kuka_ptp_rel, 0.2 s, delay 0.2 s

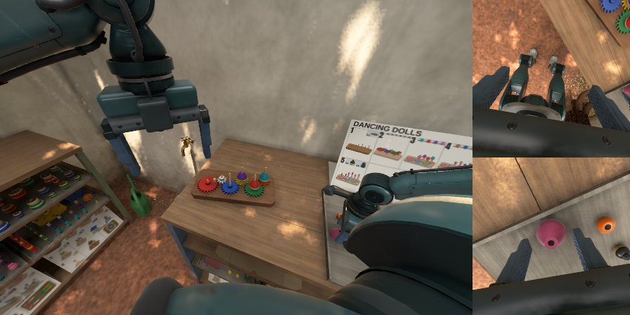R joints 38 109 -81 129 75 -49 -9, 211 -445 45, 0 0 -100, 58 -81 0, 58. L joints 110 12 -75 97 -68 106 -89, 352 -14 377, 0 0 -100, 0 -100 0, 110. Torso joints 471. Base. Camera 109 -33 551, 72 -30 -62, -39 -92 0

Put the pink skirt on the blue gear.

R: PTP_REL {A1 -0.50, A2 -1.08, A3 -0.68, A4 -0.94, A5 -1.09, A6 0.84, A7 0.57}
